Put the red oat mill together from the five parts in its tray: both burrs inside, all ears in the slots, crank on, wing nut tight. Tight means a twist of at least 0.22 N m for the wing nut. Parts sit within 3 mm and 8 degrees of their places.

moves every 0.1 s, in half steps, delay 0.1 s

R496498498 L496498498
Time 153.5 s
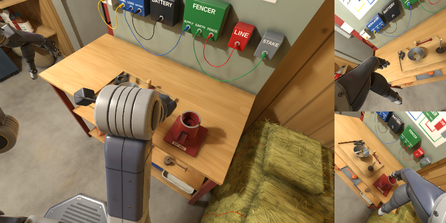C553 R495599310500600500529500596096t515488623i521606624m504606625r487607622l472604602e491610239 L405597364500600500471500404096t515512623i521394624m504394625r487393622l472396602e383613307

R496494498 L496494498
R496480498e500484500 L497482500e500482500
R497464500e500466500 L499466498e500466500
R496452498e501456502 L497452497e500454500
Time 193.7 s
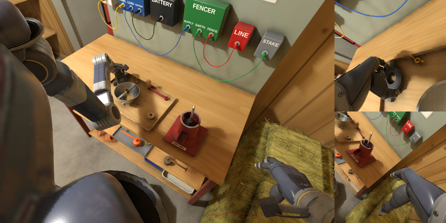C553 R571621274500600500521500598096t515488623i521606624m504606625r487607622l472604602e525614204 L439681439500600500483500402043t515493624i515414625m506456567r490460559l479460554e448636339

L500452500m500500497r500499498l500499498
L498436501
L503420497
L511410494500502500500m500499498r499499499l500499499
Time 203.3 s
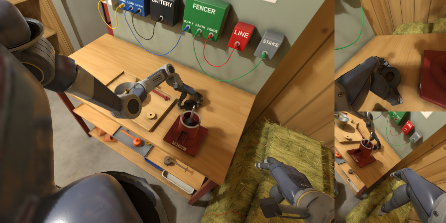C553 R571621274500600500521500598096t515488623i521606624m504606625r487607622l472604602e525614204 L540683392511594467402505481096t517511622i521406626m503383620r488389620l472396603e468625343

Li500509502m502527505
Lt498471503r499505501l500501501
Li500497500r499487495l499493496
Li501486496r498487495l497492496
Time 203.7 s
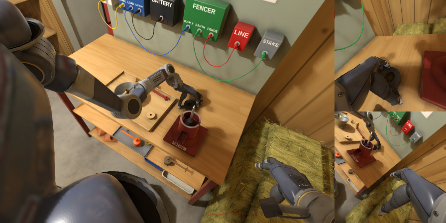C553 R571621274500600500521500598096t515488623i521606624m504606625r487607622l472604602e525614203 L541683392512594467402506481096t516512622i521408628m503384622r488395620l472400605e468625343

Li502486496r498487495l498496498
Lt498473503i502489496m501529504r498487494l498496498
Li501490496r499489494l498496497
Li500490496r500491495
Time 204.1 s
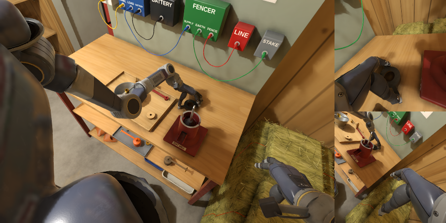C553 R571620274500600500521500598096t515488623i521606624m504606625r487607622l472604602e525614204 L540683392511594466402505481096t516510623i523396625m504382622r486376613l469394601e468625343

Li500490496r500495497l499496497
Li501490495r500497499
hold
hold
hold
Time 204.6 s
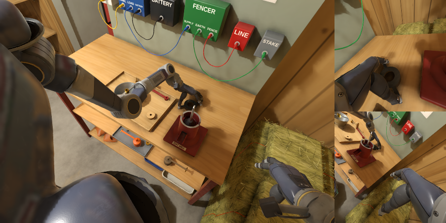C553 R571621274500600500521500598096t515488623i521606624m504606625r487607622l472604602e525614204 L541683392512593466402505481096t516511622i523386621m504383622r485369609l469392600e468625343

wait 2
L499490498
L499472498
L502450499
L500430500e515488493
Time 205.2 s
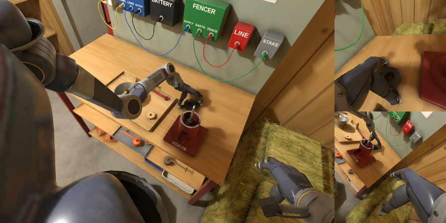C553 R571621274500600500521500598096t515488623i521606624m504606625r487607622l472604602e525614203 L541681392511593466402504481096t515511622i523387621m503383622r485369609l469392600e468625343

L498414501e519486492
L497404500e520484496
L499394498
L500388497
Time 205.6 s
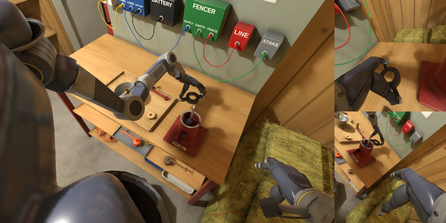C553 R571621274500600500521500598096t515488623i521606624m504606625r487607622l472604602e525614203 L541664392511594466402505481096t515511622i523387621m503383622r485369609l469392600e471623340

L497388490500506500500
L491394476500514500500
L489410458497524500500
L488428440497534500500e523476497
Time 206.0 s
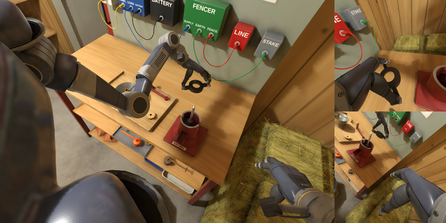C553 R571621274500600500521500598096t515488623i521606624m504606625r487607622l472604602e525614203 L541640389509594466401505485096t515511622i523387621m503383622r485369609l469392600e476618341

L484440433500538500500
L482444430500538500500
L482446430498538501500
L484448436500536500500e502494512
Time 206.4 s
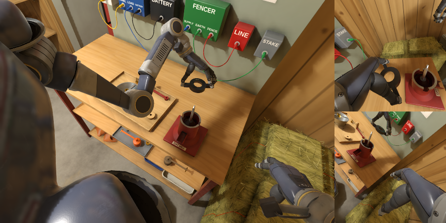C553 R571621274500600500521500598096t515488623i521606624m504606625r487607622l472604602e525614203 L538627375500594465401505511096t515511622i523387621m503383622r485369609l469392600e480615339

L488456450499530498500e474518547
L488468463497522500500e460526565
L488476469496518501500e466518560
L491474469497518500500e476506550
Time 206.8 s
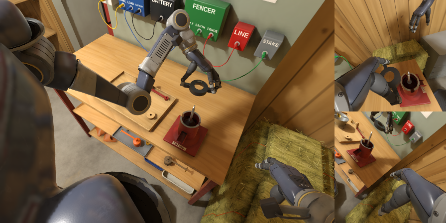C553 R571621274500600500521500598096t515488623i521606624m504606625r487607622l472604602e525614203 L535617363492594466406504533096t515511622i523387621m503383622r485369609l469391600e476617347

L492468455497522500500e480498549
L488460438499530498500e485488551
L486490442500530500500e479498540
L486534457498522501500e468516524
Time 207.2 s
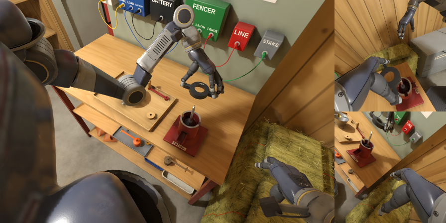C553 R571621274500600500521500598096t515488623i521606624m504606625r487607622l472604602e525614203 L533611353486593467413504550096t515511622i523386621m503383622r485369609l469391599e471617358

L490572478497512500500e454530516
L497592493e450536505
L498594501
L498584504
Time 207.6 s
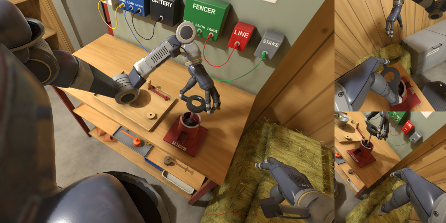C553 R571621274500600500521500598096t515488623i521606624m504606625r487607622l472604602e525614203 L532622347482593469420504559096t515511622i523386621m503383622r485369609l469391599e462622361

L498566504
L496550501
L496530501
L496510501500500500500
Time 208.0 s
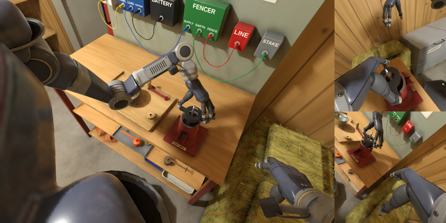C553 R571621274500600500521500598096t515488623i521606624m504606625r487607622l472604602e525614203 L532639347482593468419504559096t515511622i523386621m503383622r485369609l469391599e457627358

hold
hold
hold
L497498500
L494504499
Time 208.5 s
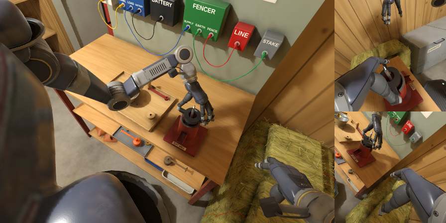C553 R571621274500600500521500598096t515488623i521606624m504606625r487607622l472604602e525614203 L532642347482593468419504559096t515511622i523386621m503383622r485369609l469391599e456628358

L493508501499500498500
L494506502
L494506502499498498500
L494506499
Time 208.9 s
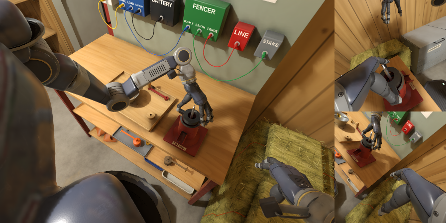C553 R571621274500600500521500598096t515488623i521606624m504606625r487607622l472604602e525614203 L531644347482593468419505559096t515511622i523386621m503383622r485369609l469391599e455629357

L494508499499500498500
L497508500
L497508500
L497506500
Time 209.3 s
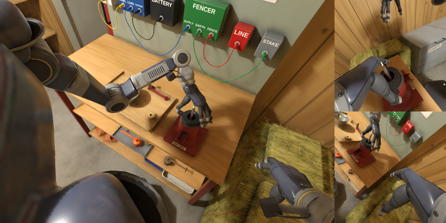C553 R571621274500600500521500598096t515488623i521606624m504606625r487607622l472604602e525614203 L531646347483593467419506558096t515511622i523386621m503383622r485369609l469391599e454630356

L497508500
L497508500
L497508500
L497506500
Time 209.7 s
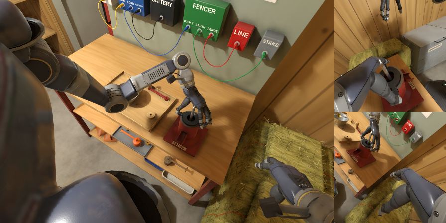C553 R571621274500600500521500598096t515488623i521606624m504606625r487607622l472604602e525614203 L531649347483593467419506558096t515511622i523386621m503383622r485369609l469391599e453630356

L496508501
L496508501
L497508503
L497508503
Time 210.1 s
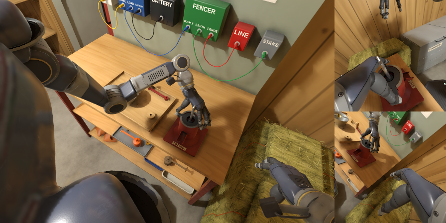C553 R571621274500600500521500598096t515488623i521606624m504606625r487607622l472604602e525614203 L531651347483593467419506558096t515511622i523386621m503383622r485369609l469391599e453631355

L496508501
L497508500
hold
L497502500
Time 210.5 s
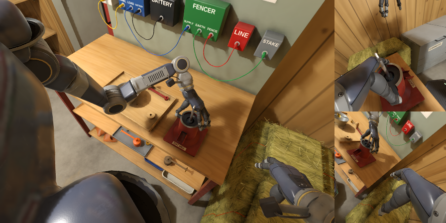C553 R571621274500600500521500598096t515488623i521606624m504606625r487607622l472604602e525614203 L531653347483593467419506558096t515511622i523386621m503383622r485369609l469391599e452631355

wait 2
L497504500t499482503i500494496m501516503l499497498
Lt500496501i500498499m500504501l500499500
Lt499501500i500499500m500499500r500499499
Lt499503499i500498499m500498499r500497498l500499499
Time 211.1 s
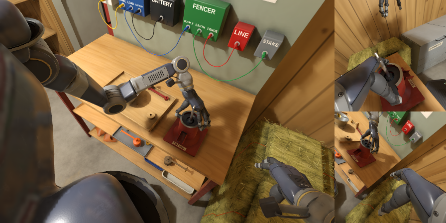C553 R571621274500600500521500598096t515488623i521606624m504606625r487607622l472604602e525614204 L531653348483593467419506559096t516511621i523384620m504382622r485369609l468390598e452631355

Lt503503499i500496498m500497498r500496496l500497497
Lt501505498i500494496m500495495r500497496l500494495
Lt499515491i499491492m500491490r501499496l501490491
Lt498516490i498490491m500494492r502502499l501490490
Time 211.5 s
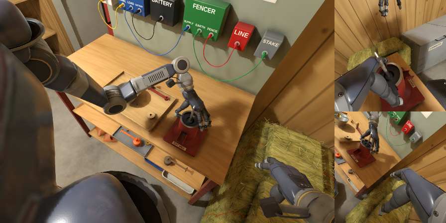C553 R571621274500600500521500598096t515488623i521606624m504606625r487607622l472604602e525614204 L531654347483593467419506559096t517516620i523381618m504378619r485365606l468387596e452631355

Lt496511492i498493493r502505502
Lt499504496i499498496r501506503l501498497
Lt500502498i500501499
Li500501500m500501500
